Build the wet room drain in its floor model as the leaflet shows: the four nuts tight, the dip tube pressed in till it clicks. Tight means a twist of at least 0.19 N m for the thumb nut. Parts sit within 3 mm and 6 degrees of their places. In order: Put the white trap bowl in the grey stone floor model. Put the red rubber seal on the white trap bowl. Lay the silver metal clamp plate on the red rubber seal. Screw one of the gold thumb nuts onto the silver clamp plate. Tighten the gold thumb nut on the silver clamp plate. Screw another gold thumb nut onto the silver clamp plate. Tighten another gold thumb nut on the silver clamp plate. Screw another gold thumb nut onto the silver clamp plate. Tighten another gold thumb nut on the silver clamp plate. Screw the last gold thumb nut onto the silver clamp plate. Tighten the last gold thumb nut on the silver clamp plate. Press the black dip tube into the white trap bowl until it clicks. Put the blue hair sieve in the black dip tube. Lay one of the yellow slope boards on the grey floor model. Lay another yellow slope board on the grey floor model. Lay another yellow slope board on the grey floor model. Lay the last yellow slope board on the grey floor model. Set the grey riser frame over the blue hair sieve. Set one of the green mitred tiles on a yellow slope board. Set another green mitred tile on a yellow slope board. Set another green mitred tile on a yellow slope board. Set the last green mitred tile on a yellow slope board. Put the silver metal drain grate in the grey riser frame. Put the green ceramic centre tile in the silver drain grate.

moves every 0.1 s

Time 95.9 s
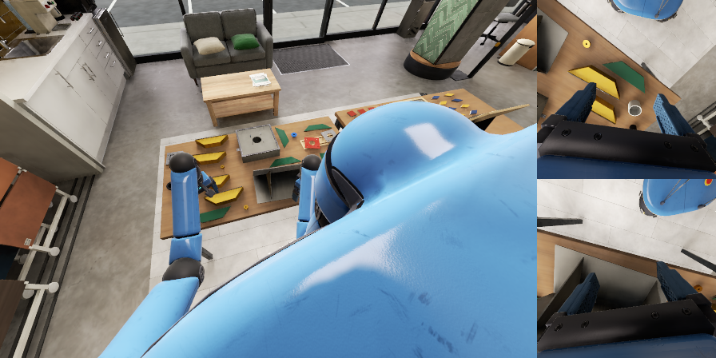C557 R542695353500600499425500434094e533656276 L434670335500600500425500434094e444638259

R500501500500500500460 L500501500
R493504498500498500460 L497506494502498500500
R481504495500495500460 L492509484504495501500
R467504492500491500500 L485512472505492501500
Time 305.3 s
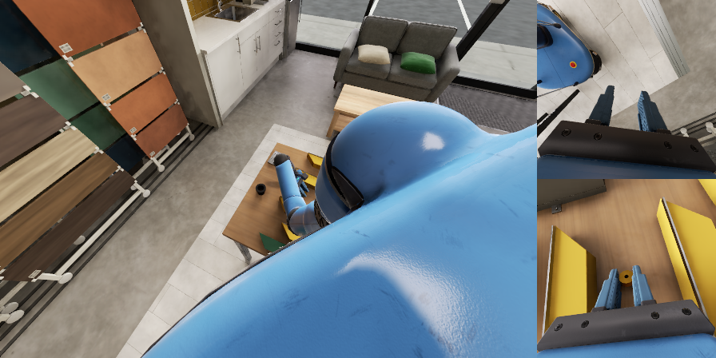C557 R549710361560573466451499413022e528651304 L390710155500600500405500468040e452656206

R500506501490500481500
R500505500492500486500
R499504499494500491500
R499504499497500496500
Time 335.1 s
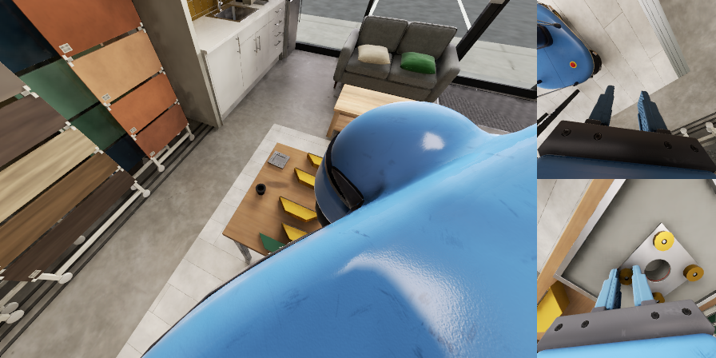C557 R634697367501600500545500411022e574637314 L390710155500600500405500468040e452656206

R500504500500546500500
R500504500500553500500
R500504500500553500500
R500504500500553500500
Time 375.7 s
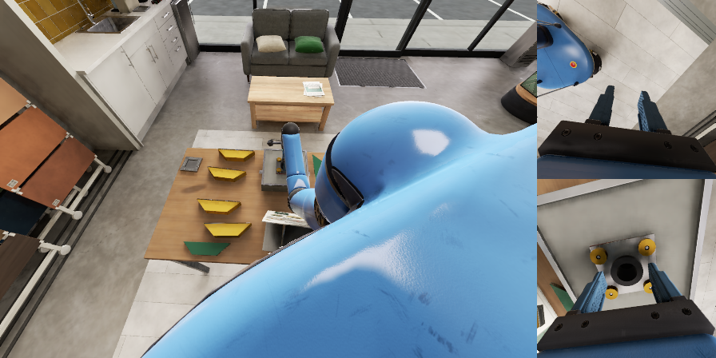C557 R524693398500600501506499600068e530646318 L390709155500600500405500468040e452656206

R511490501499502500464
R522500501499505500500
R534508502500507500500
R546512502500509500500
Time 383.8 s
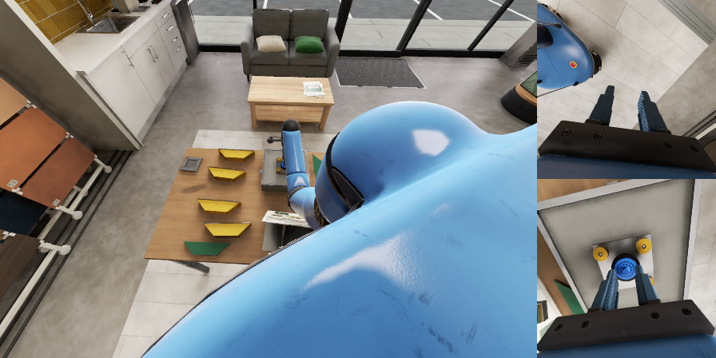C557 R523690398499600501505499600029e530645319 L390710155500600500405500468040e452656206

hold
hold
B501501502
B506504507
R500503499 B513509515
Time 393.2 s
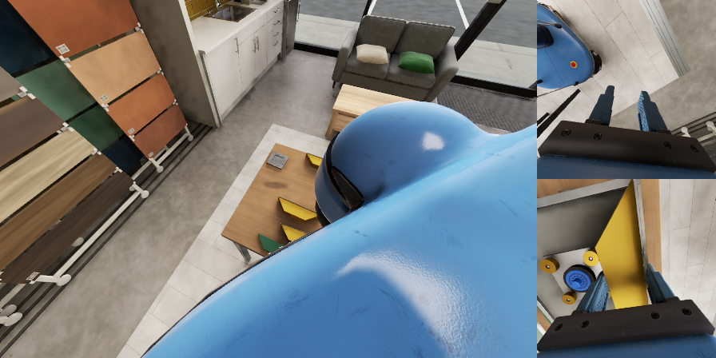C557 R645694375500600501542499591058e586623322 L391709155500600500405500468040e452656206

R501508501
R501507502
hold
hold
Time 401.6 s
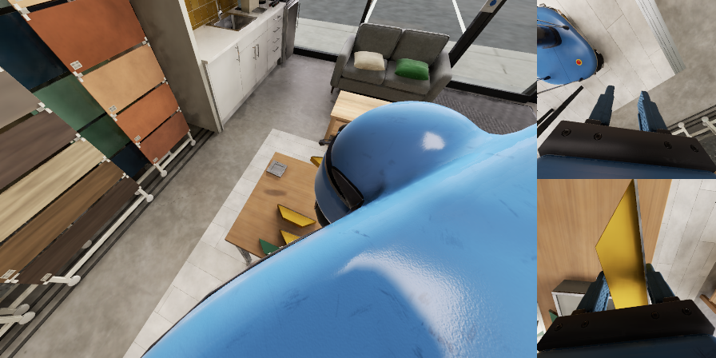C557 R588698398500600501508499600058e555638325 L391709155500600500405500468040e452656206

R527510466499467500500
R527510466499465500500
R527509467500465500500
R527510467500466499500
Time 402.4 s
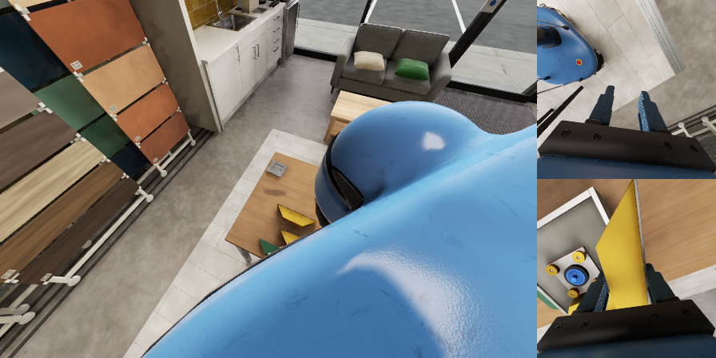C557 R612703370499600500420499560058e560645309 L390709155500600500405500468040e452656206

R514508483500482499500
R509508489500488500500
R505513494500494500500
R501521498500498500500
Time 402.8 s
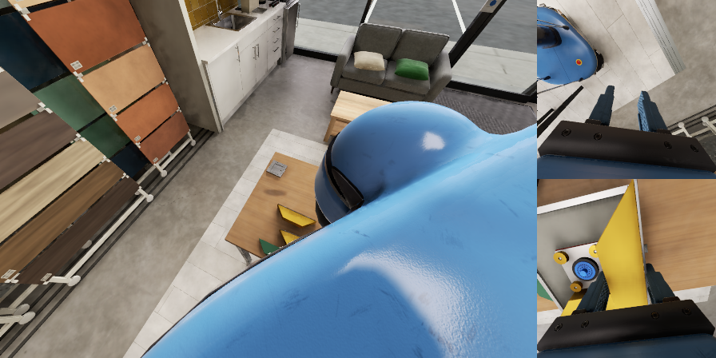C557 R616706364499600500409499542058e561646306 L391709155500600500405500468040e452656206

R500524500
R500522501
R500516500
R500509500
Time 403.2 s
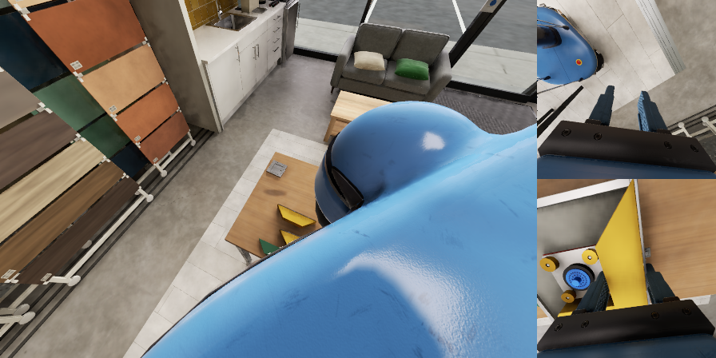C557 R616714364499600500409499542058e562645307 L390709155500600500405500468040e452656206

hold
hold
hold
hold
R502504500
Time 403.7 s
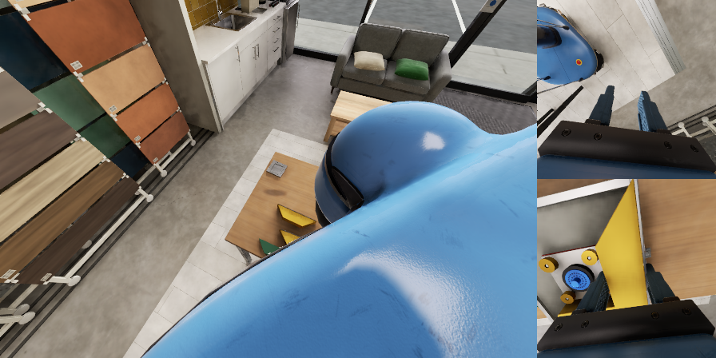C557 R616714364499600500409499542058e562645307 L391709155500600500405500468040e452656206

R503505499499499500500
R503507499
R501509500
R499509500
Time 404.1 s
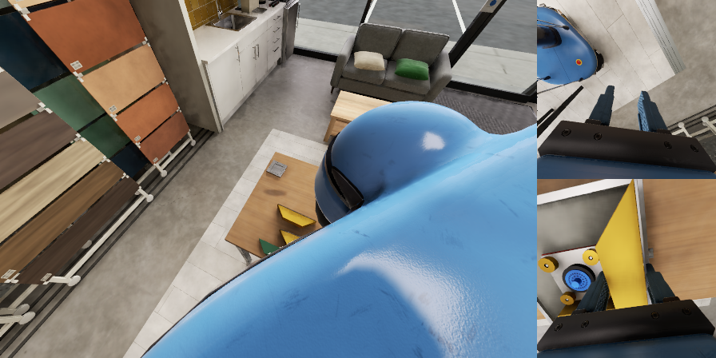C557 R617716364499600499409500541058e563645308 L390709155500600500405500468040e452656206

R498507500
R498505500500500500500
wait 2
R499505500500500500516
hold
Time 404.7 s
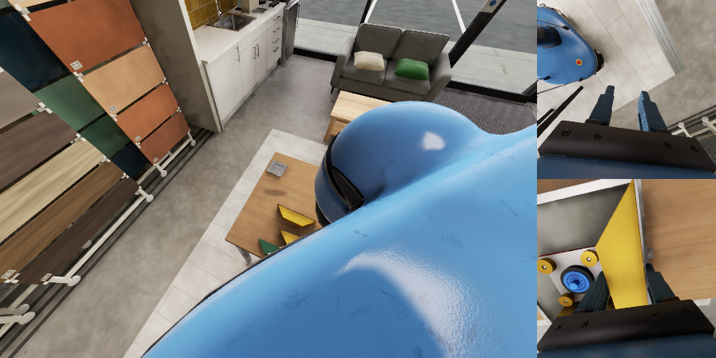C557 R617717364500600500409500542058e562645308 L390709155500600500405500468040e452656206

hold
hold
hold
hold
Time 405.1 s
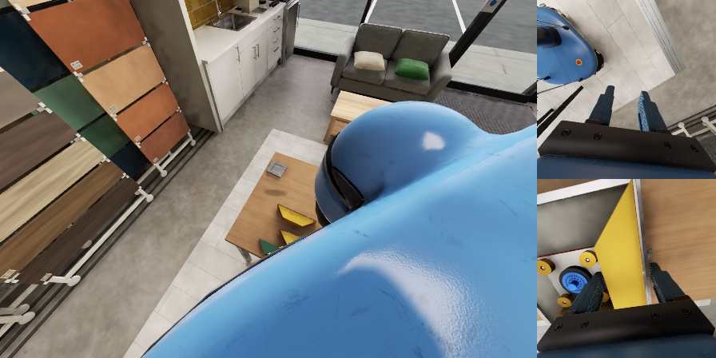C557 R617717364500600500409500542074e562645307 L391709155500600500405500468040e452656206

R500502500
R500490500
R499480501500499500500
R489484504500497500500
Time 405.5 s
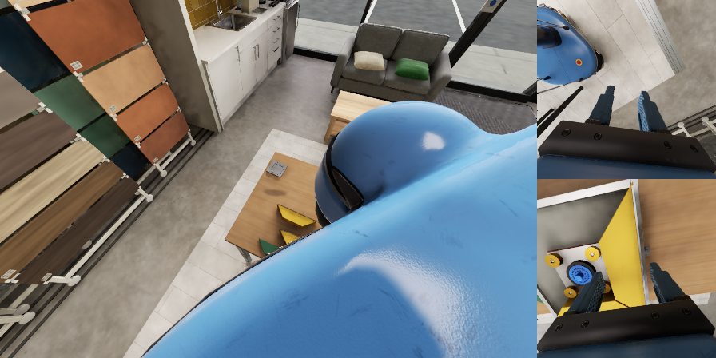C557 R616710365500600500409500541074e561646307 L390709155500600500405500468040e452656206

R476493508500494500500
R463495513500491500500
R453494517500488500500
R449493519499487500500
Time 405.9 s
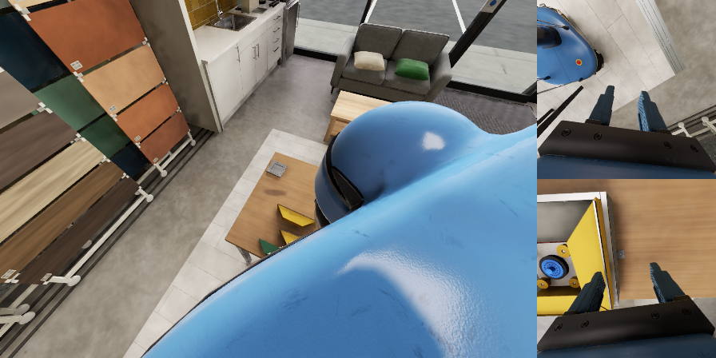C557 R598706371500600500403500526074e554648305 L390709155500600500405500468040e452656206

R449492519499487501500
R448492519500487501500
R447493520500486501500
R448493520500486501500
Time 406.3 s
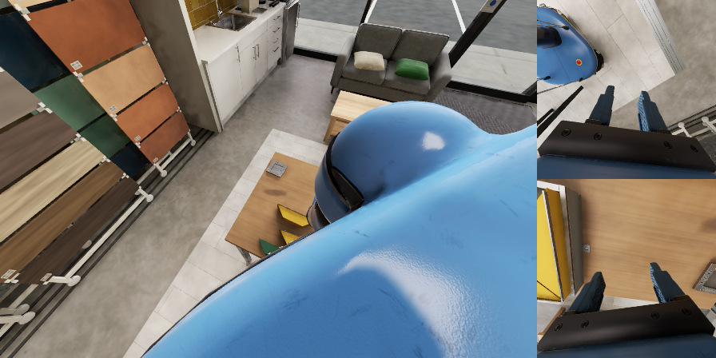C557 R575700380500600499400500505074e546650306 L391709155500600500405500468040e452656206

R448493520500487500500
R449493520500487500500
R449492520500487501500
R448491520500487501500
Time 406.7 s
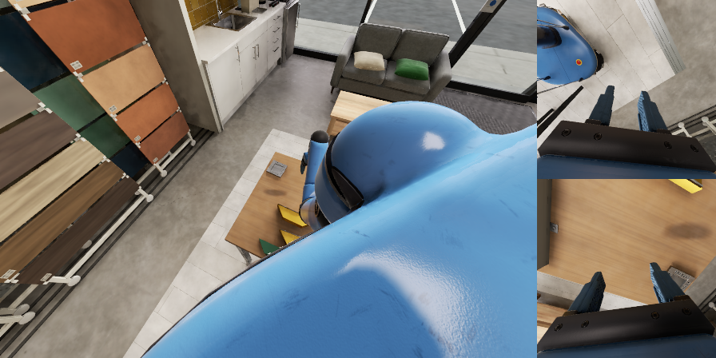C557 R552695388500600499401500485074e539649310 L391709155500600500405500468040e452656206

R448491519501486501500
R449492518500486501500
R450493517500488501500
R456494515500489500500
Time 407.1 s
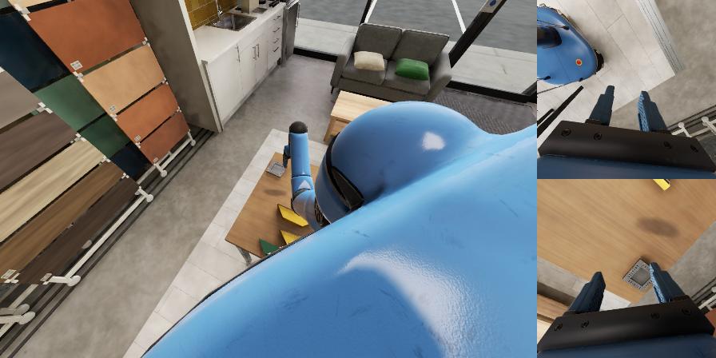C557 R529690396500600499406500466074e532646317 L391709155500600500405500468040e452656206

R464497512500491500500
R476499509500494501500
R485501506500496501500
R493502503
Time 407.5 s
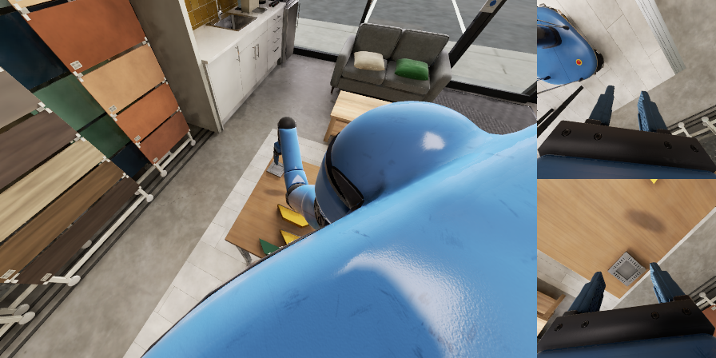C557 R520688400500600499410500457074e528644321 L391709155500600500405500468040e452656206

hold
hold
hold
hold
B499499495
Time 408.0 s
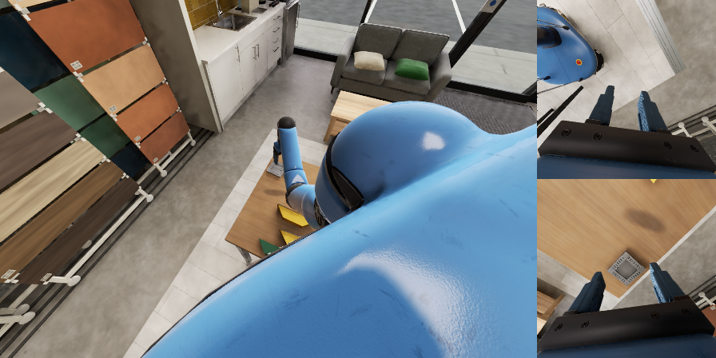C557 R520688400500600499410500457074e528644322 L391709155500600500405500468040e452656206

B496497486
B493495476
B491494467
B489493458
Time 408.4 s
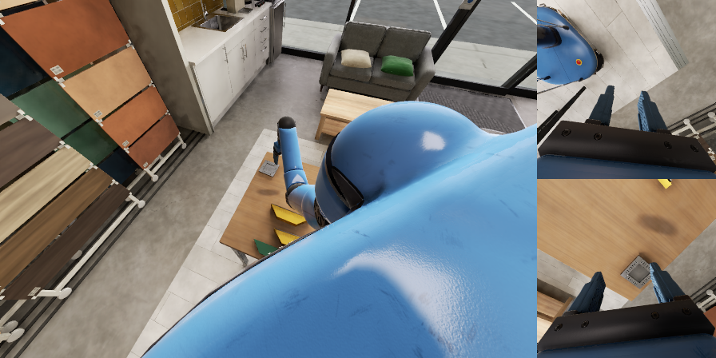C557 R520688400500600499409500457074e529644322 L391709155500600500405500468040e453656206

B487491450
B485490443
B483489437
B481488431
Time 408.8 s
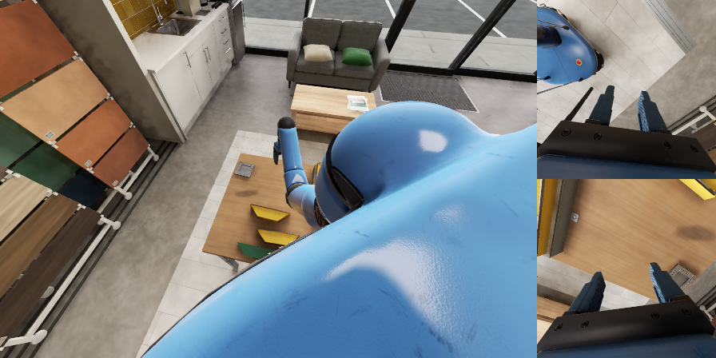C557 R520688400500600499409500457074e528644321 L391709155500600500405500468040e453656206

B480487426
B479487423
B479487422
B478487422
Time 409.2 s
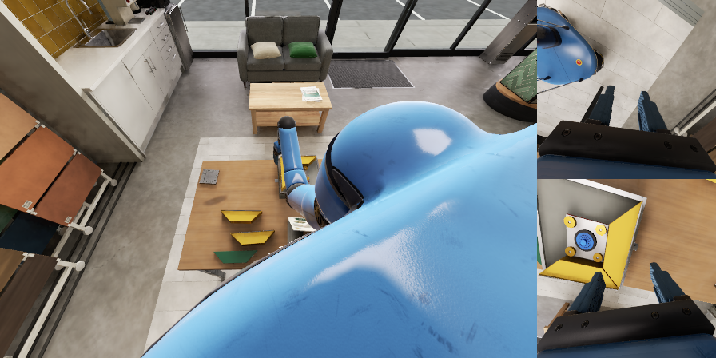C557 R519688400500600499409499457074e528643321 L390709155500600500405500468040e452656206

B479487423
B480487424
B481488428
B481488432
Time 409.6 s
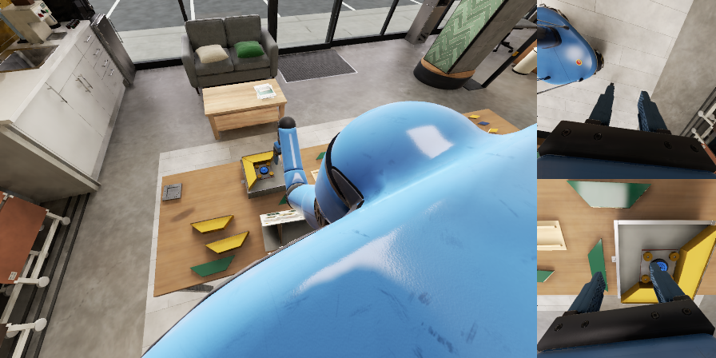C557 R519688400500600499409499457074e528644322 L390709155500600500405500468040e452656206

B483489437
B485490444
B487492452
B489493460
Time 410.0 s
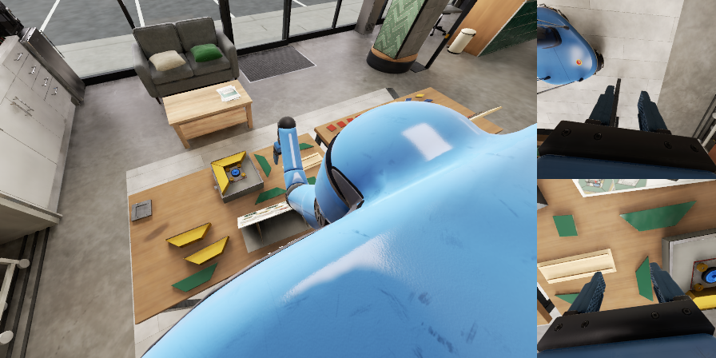C557 R519688400500600499409499457074e527644322 L390709155500600500405500468040e452656206

B492495469
B495496479
B497498488
B499498494
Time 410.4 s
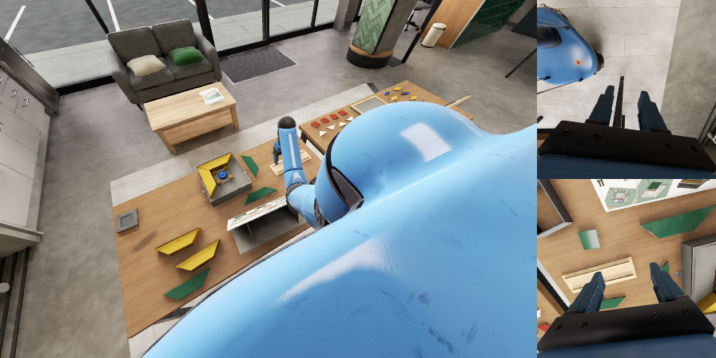C557 R519688400500600499409499457074e527644322 L390709155500600500405500468040e452656206

B500497492
B500494483
B500491473
B500488464
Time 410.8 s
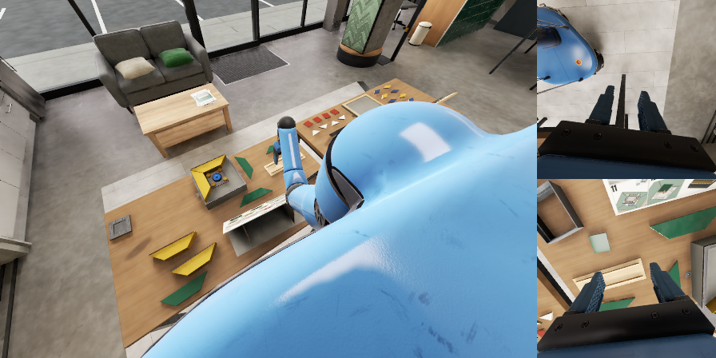C557 R520688400500600499409500457074e529644322 L391709156500600500405500468040e453656207

B500485455
B500483447
B499481440
B499479433
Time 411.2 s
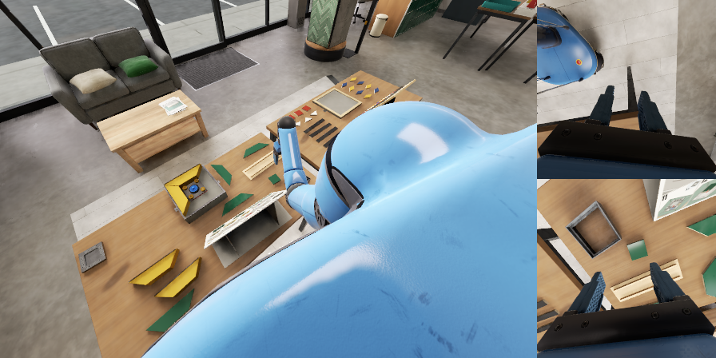C557 R520688400500600499409500457074e528643322 L391709155500600500405500468040e453656206

B499477429
B499476425
B499475423
B499475421
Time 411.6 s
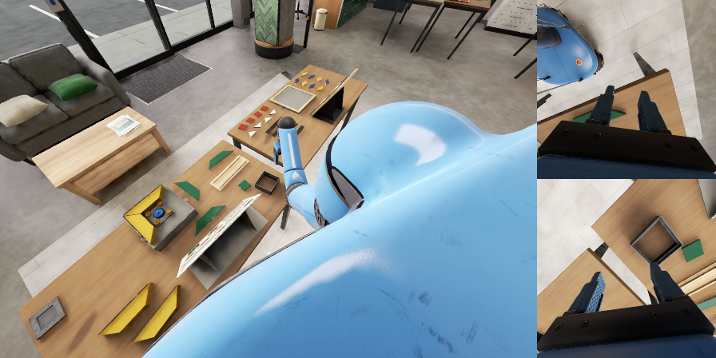C557 R520688400500600499409500457074e532644322 L391709155500600500405500468040e453656209

B498475421
B498475423
B499476426
B499478430
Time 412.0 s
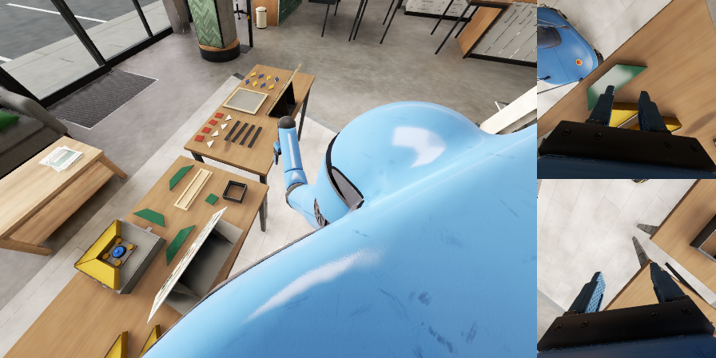C557 R520688400500600499409499457074e528644322 L390709155500600500405500468040e452656206

B499479435
B500481441
B500484448
B500486456
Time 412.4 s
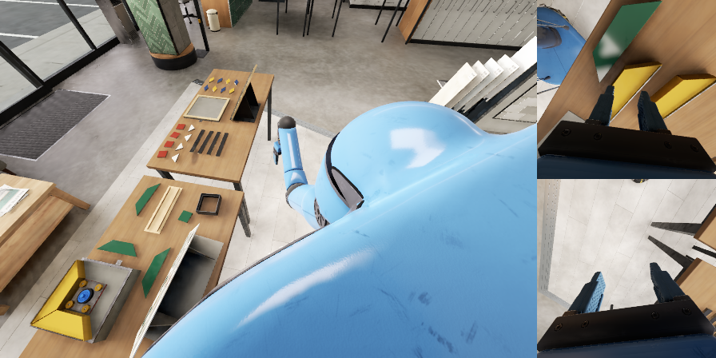C557 R519688400500600499409499457074e530643321 L390709155500600500405500468040e452656207

B500488465
B500492475
B500495484
hold
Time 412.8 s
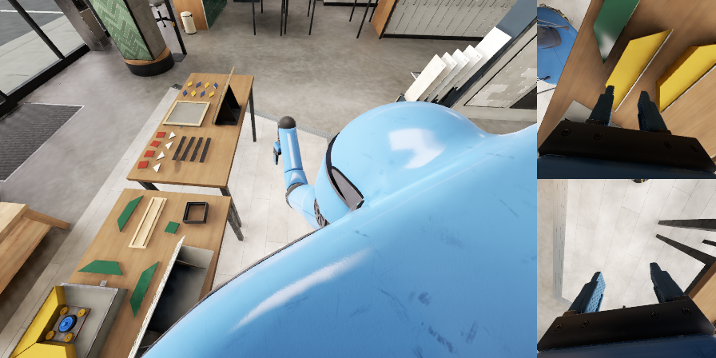C557 R519688400500600499409499457074e527644321 L390709155500600500405499468040e452656206

hold
hold
hold
hold
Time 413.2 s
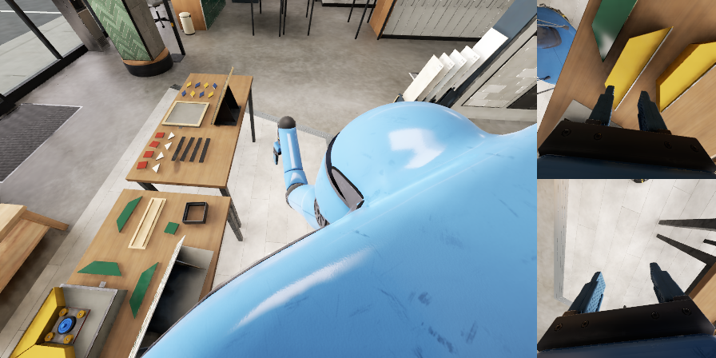C557 R520688400500600499409500457074e528644322 L391709156500600500405500468040e453656206

hold
R501501500 L502509497500507500538
R500501500 L503518494500515500500
L504525492500519500500
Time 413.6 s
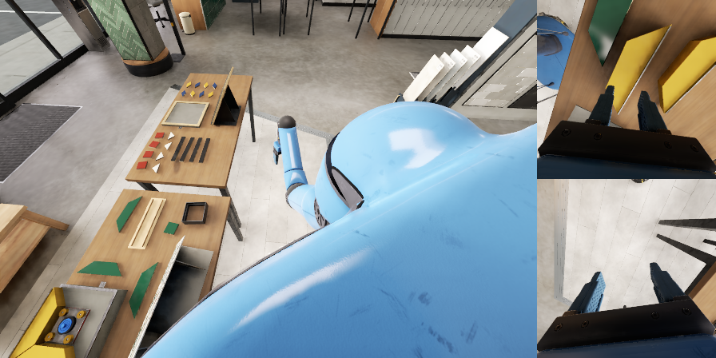C557 R519688400500600499409500457074e528643322 L391712154500600500402500478040e452656206

L504526492500520500500
L504521494500515500500
L503514496500510500500
L501508498
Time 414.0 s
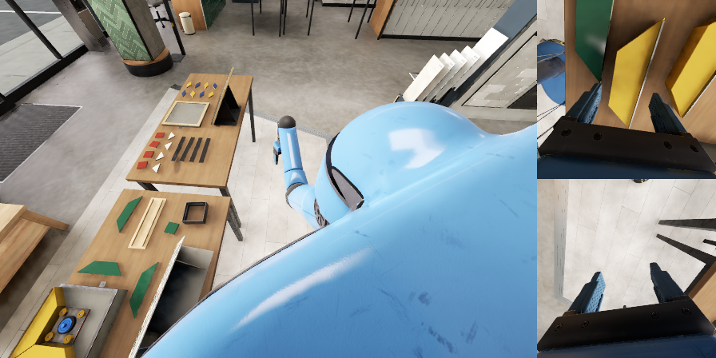C557 R520687400500600499409500457074e528643322 L393719151500600501400500502078e451656205

hold
L500504500
hold
hold
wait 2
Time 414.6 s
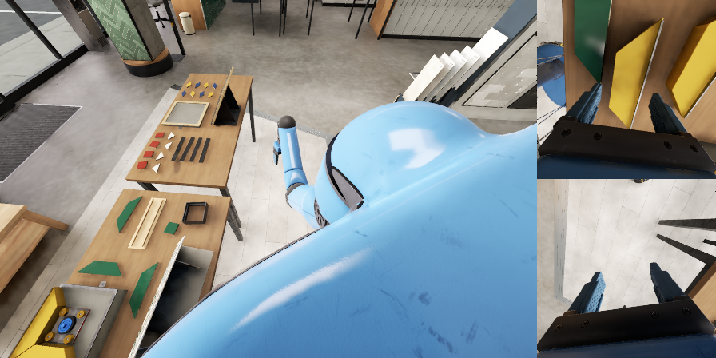C557 R520688400500600499409500457074e528643322 L393720151500600500400500502078e451656205

hold
hold
L499512499
L499521499
L499524499
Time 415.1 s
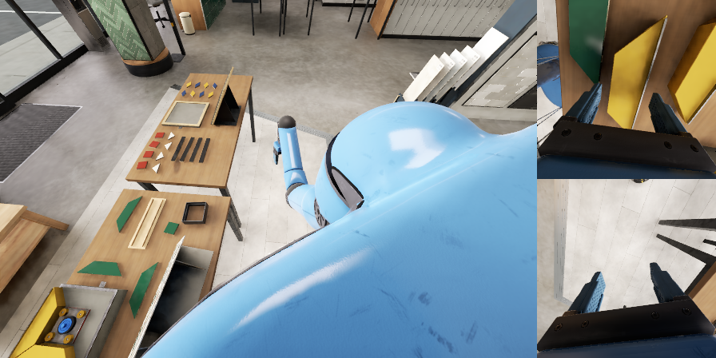C557 R520688400500600499409500457074e528643322 L393724151500600500400500502078e451656205

L499524499
L499521500
L499516500
L500510500
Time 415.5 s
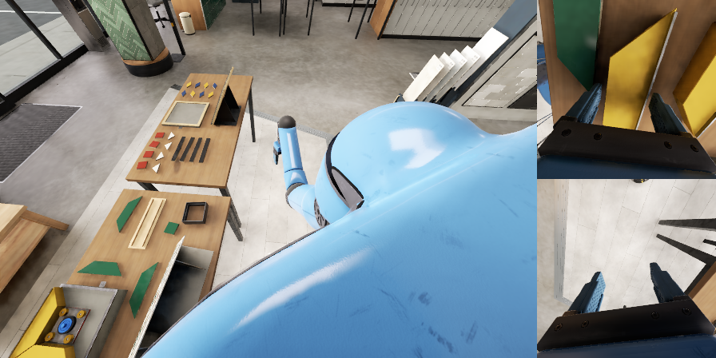C557 R520688400500600499409500457074e528643322 L392731151500600500400500502078e449656203

hold
hold
L500504500500500500460
L500504500500500500460
L500504499500500500460
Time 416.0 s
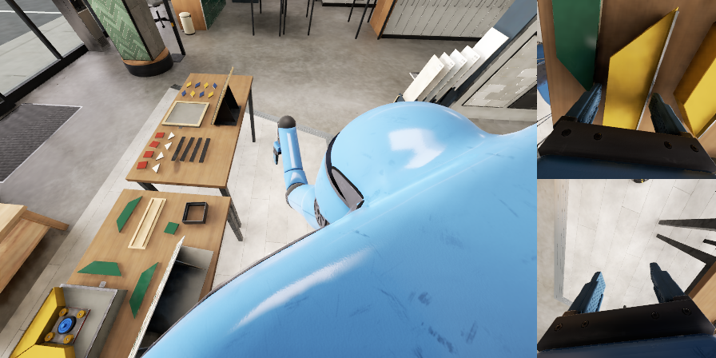C557 R520688400500600499409500457074e528643322 L392732151500600500400500502071e449656203

hold
L500504500500500500460
L500504500500500500490
L500502500500500500490
